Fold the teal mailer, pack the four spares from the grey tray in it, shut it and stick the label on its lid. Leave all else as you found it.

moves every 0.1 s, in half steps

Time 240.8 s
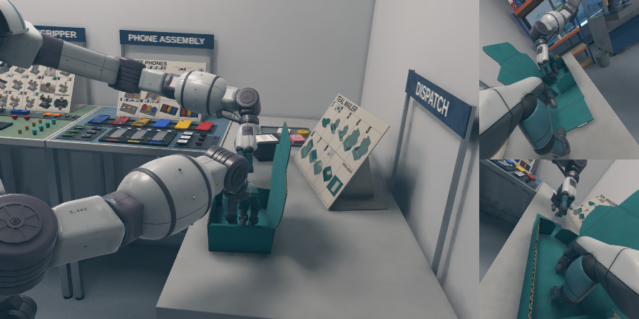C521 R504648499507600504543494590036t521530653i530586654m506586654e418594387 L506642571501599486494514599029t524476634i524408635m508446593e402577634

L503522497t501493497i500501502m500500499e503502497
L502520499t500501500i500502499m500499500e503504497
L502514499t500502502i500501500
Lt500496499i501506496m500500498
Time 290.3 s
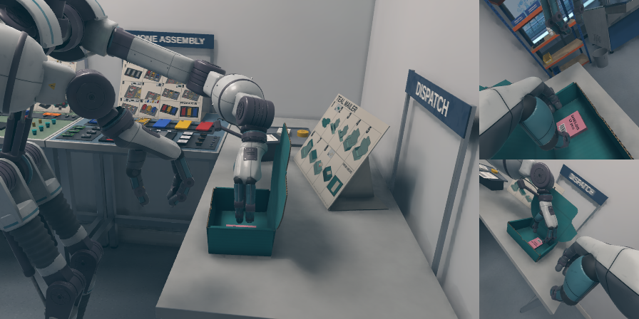C521 R459604453500600500596500527036t521530653i530586654m506586654e331514412 L505633498500600500501500600058t522482653i530404655m506404654e471575631

L479424550501490502500e511464564
L469464585501486502500t500499500e499486597
L465486603498482501500e488498615
L463494607500482503500e481502616
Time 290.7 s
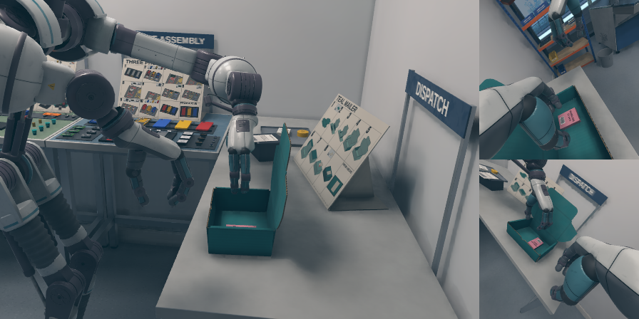C521 R459604453501600500596499527036t521530653i530586654m506586654e331514412 L499619514501600500491501600058t522481653i530403655m506403654e472570650

L462502608501480502500e477504614
L466502607501476502500e470502612
L471504606501470502500e463504610
L478502606501464502500e458502604
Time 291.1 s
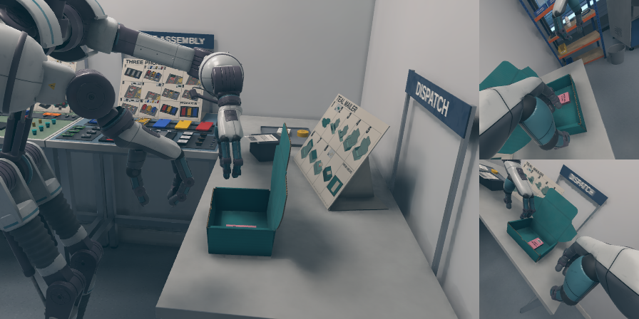C521 R459604453501600500596499527036t521530653i530586654m506586654e331514413 L492619537501600500473501596058t522481653i530403655m506403654e466571675

L482504602500462503500
L487500598501462502500
L495500602501464502500
L506500606501466502500e449492586
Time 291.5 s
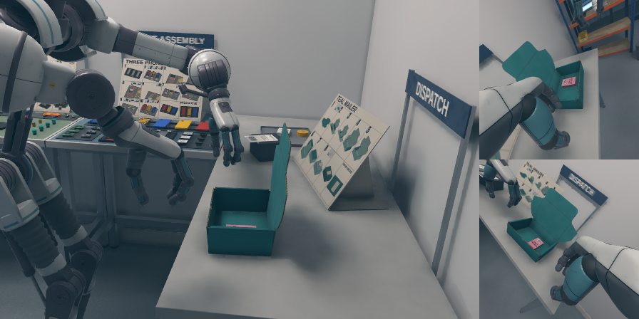C521 R459604453500600500596499527036t521530653i530586654m506586654e331514412 L489619556500600499450501586058t522481653i530403655m506403654e455572695

L516500608501472502500e446484583
L523502608503478500500e447482577
L530502607503484500500e446480573
L536504607501486502500e445478568
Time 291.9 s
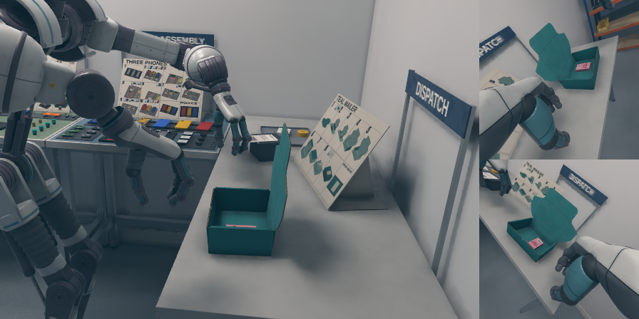C521 R459604453500600500596500527036t521530653i530586654m506586654e331514412 L494620582500600500433500574058t522481653i530403655m506403654e443569712

L543500607500488500500e444474564
L546504607500488500500e446476557
L546506607500488500500e448478553
L545506606500488500500e450478546
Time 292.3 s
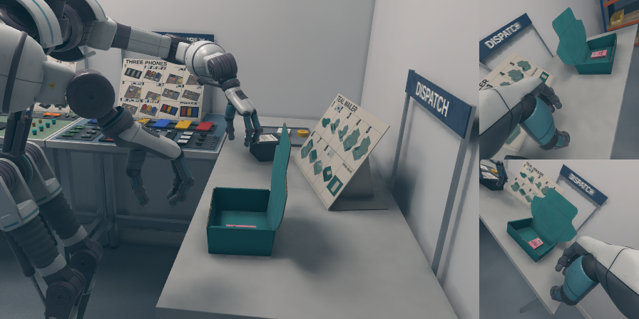C521 R459604453500600500596500527036t521530653i530586654m506586654e331514412 L504620605500600499426500568058t522481653i530403655m506403654e431563725

L545500606503488500500
L545494606502488499500
L543498604500488500500
L545498606500488500500
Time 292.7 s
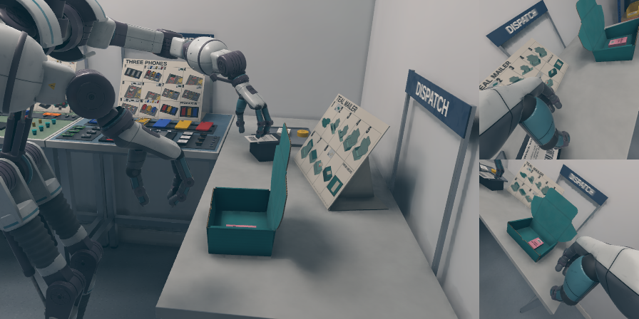C521 R459604453500600500596500527036t521530653i530586654m506586654e331514412 L512620625500600500421500562058t522481653i530403655m506403654e421559733

L542500602500488500500e466480525
L541500601500488500500e471480521
L542500602502488499500e473484517
L545500606502486499500e476488515
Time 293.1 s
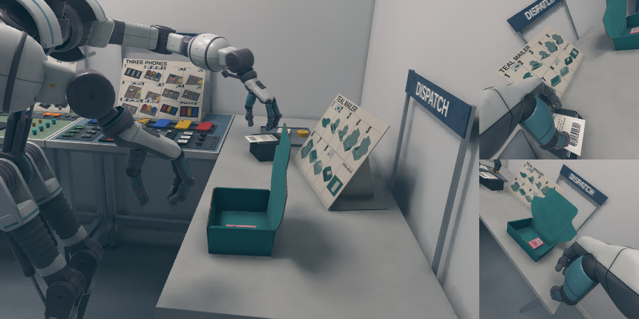C521 R459604453500600500596500527036t521530653i530586654m506586654e331514412 L522620647500600499416500555058t522481653i530403655m506403654e414555738

L545502606500486500500e479492512
L542504605500488500500e485492510
L545500606502488499500
L545500603502488499500
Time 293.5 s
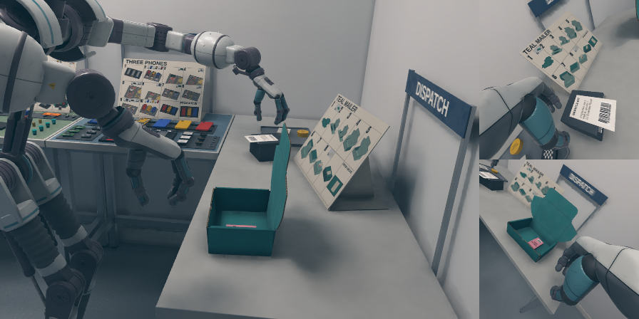C521 R459604453500600500596500527036t521530653i530586654m506586654e331514412 L533620673500600499411500546058t522481653i530403655m506403654e411554740

L543498604502488499500
L542498605502488499500
L542496605500488500500
L543494607500486500500e512494496
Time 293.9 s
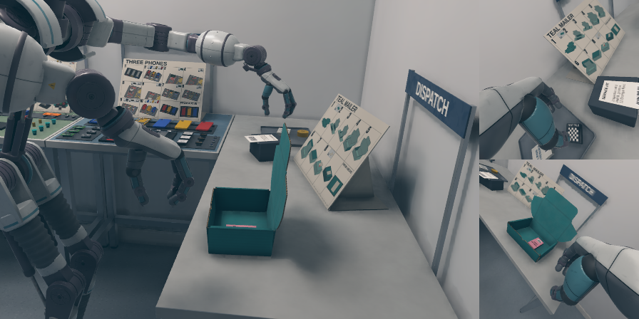C521 R459604453500600500596500527036t521530653i530586654m506586654e331514412 L541620692500600499408500539058t522481653i530403655m506403654e411554740

L543498607502486499500e518494493
L545502606502488499500
L541518598503488500500
L538530588503486500500
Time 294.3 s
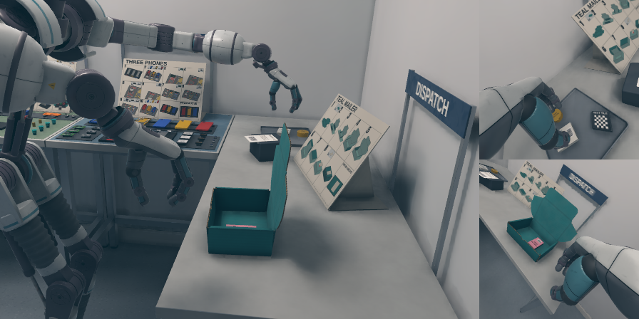C521 R459604453500600500596500527036t521530653i530586654m506586654e331514412 L551620718499600499404500529058t522481653i530403655m506403654e415554738

L527556555502486499500
L515574521502488499500
L504556502503492497500
hold
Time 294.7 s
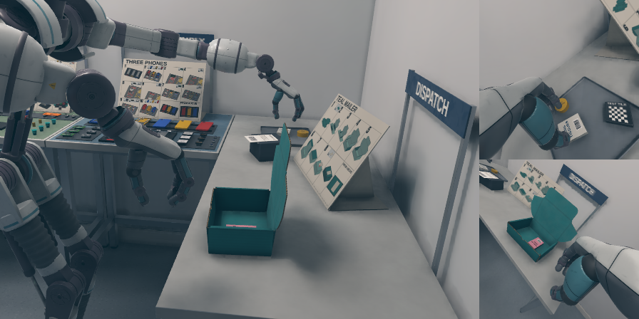C521 R459604453500600500596500527036t521530653i530586654m506586654e331514412 L555633725499600499402500521058t522481653i530403655m506403654e419560735

hold
L499500498
hold
hold
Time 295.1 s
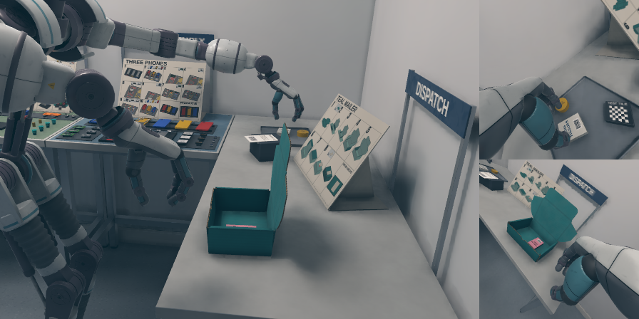C521 R459604453500600500596500527036t521530653i530586654m506586654e331514412 L555633725500600500402500520058t522481653i530403655m506403654e418559735

L502502499
L502502499
hold
hold
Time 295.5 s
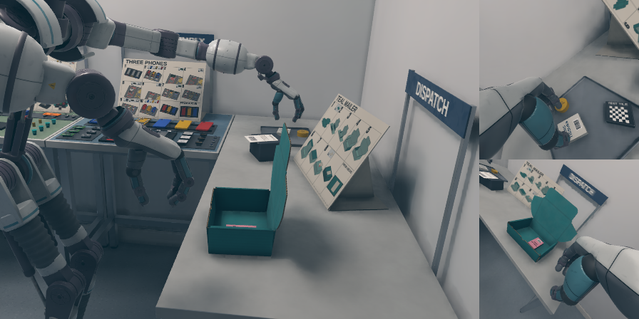C521 R459604453500600500596500527036t521530653i530586654m506586654e331514412 L555633725500600500402500520058t522481653i530403655m506403654e419560735

L498522501500502500500t500502500i500498500m500498500e503502497
L496544501t500505500i500494500m500495500e503510495
L496552501500502500500e505516493
L497544500500502500500
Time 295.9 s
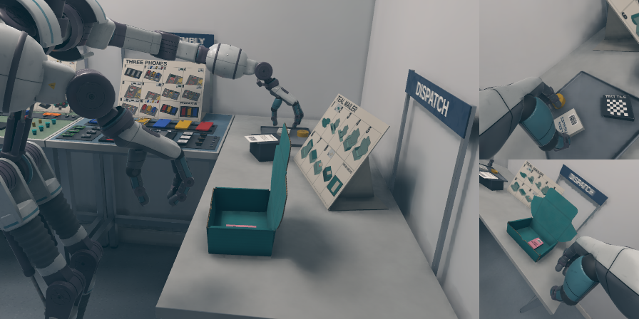C521 R459604453500600500596500527036t521530653i530586654m506586654e331514412 L555641725500600500402500522067t522485653i530398655m506398654e419561734

L499532498
L500520500t500501500
L500518500
L500518500
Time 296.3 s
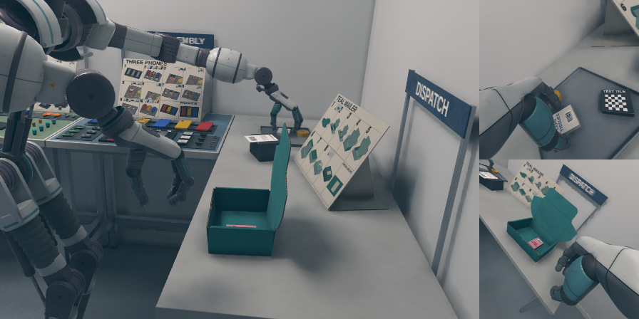C521 R459604453500600500596500527036t521530653i530586654m506586654e331514412 L555646725500600500402500522068t521486653i530398655m506398654e420564733

L500512500
hold
Lm500499501
hold
Lt500498500i500501500m500501500
Lt500495500i500505500m500505500
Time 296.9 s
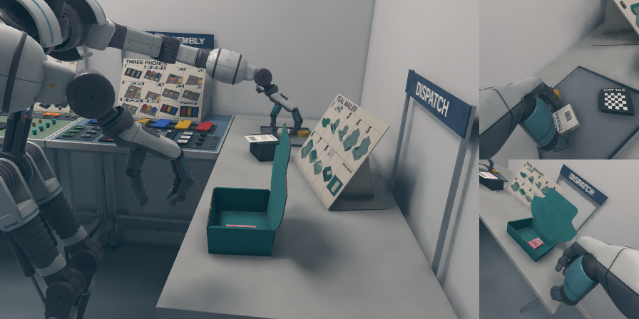C521 R459604453500600500596500527036t521530653i530586654m506586654e331514412 L555647725500600500402500522068t521486653i530398655m506397655e420565733

Lt500495500
Lt500495500i500505500m500505500
Lt500496500i500505500m500505500
Lt500496500i500505500m500505500
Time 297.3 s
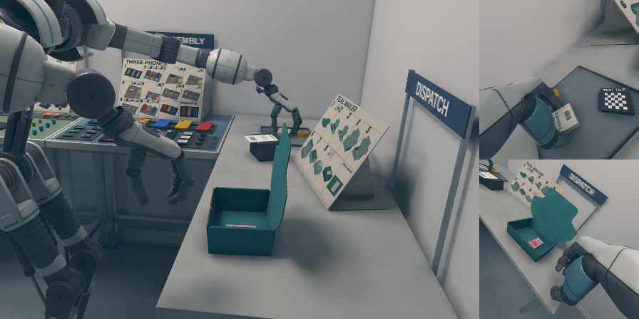C521 R459604453500600500596500527036t521530653i530586654m506586654e331514412 L555647725500600500402500522056t522480653i530404655m506404655e420565733

Lt500497500i500506500m500505500
Lt500501500i500502500m500501500
Lt500493499i500504499m500502499
Lt501484498i500509498m500504499
Lt501477496i500513497m500506498
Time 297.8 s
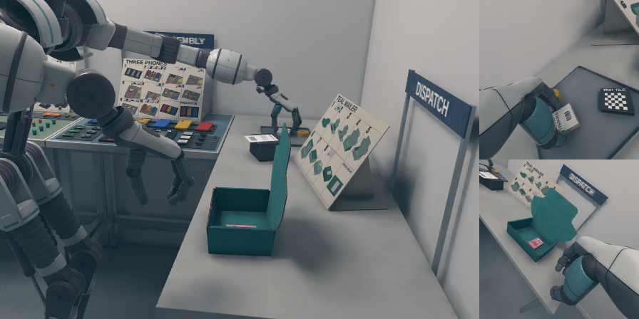C521 R459604453500600500596500527036t521530653i530586654m506586654e331514412 L555647725500600500402500522051t522479653i530408654m506407654e420565732

hold
Lt502478496i500514497m500508498
Lt502479496
L500496500
L499480498
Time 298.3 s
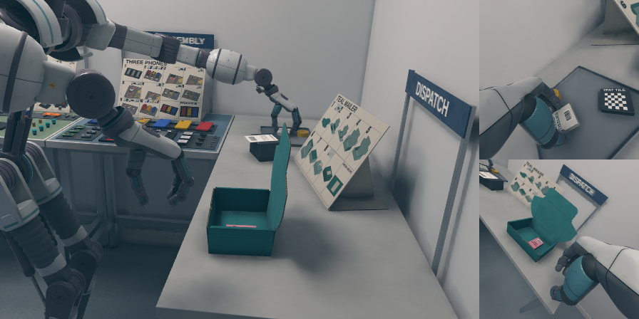C521 R459604453500600500596500527036t521530653i530586654m506586654e331514412 L555647725500600500402500522049t521477653i530409654m506408654e420564733

L499458498
L500426500500504500500
L499404498500508500500
L496396485498510501500e491460515
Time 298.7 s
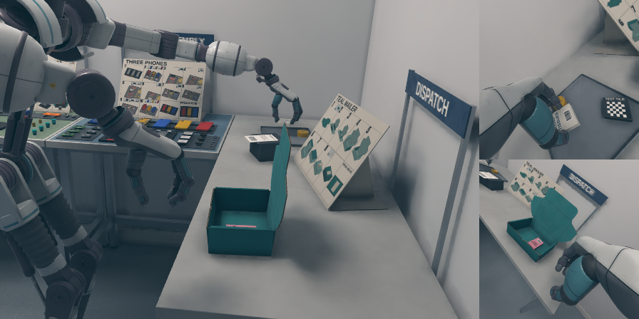C521 R459604453500600500596500527036t521530653i530586654m506586654e331514412 L555633725501600500403501525049t521477653i530409654m506408654e418560735

L488406466498510501500e487460516
L477442436498510501500
L464476411500512500500
L458500400501512502500
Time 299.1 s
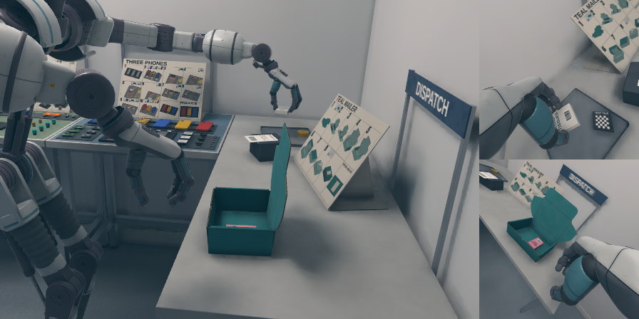C521 R459604453500600500596500527036t521530653i530586654m506586654e331514412 L550620712501600500405500532049t521477653i530409654m506408654e414554739

L459498399498512501500
L458498398498512501500e488494507
L455500394498512501500e492494506
L456500392498512501500e497498503
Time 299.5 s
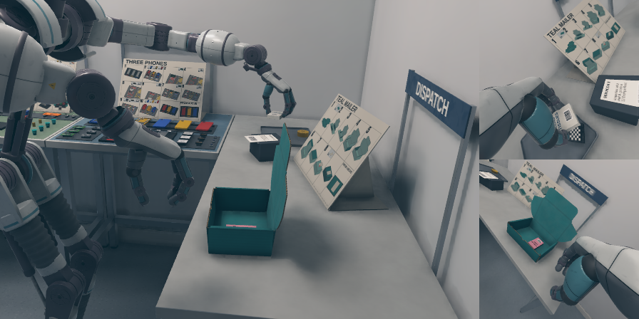C521 R459604453500600500596500527036t521530653i530586654m506586654e331514412 L540619690501600501408500540049t521477653i530409654m506408654e411553741

L454504393498512501500e502502499
L458502395498512501500
L458502398498512501500
L457498396498512501500
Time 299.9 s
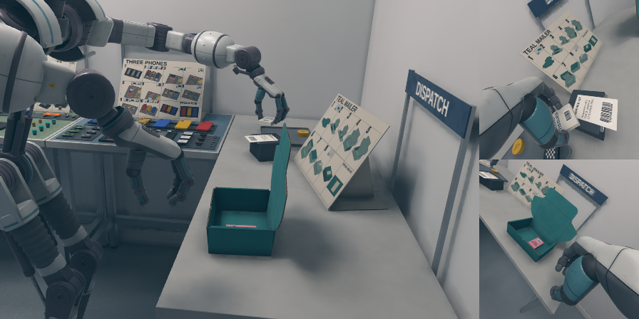C521 R459604453500600500596500527036t521530653i530586654m506586654e331514412 L532620670500600501412500547049t521477653i530409654m506408654e411554740

L455496394498512501500
L454498396498512501500e520506489
L452500397498512501500e523506487
L457500396498512501500e529510482
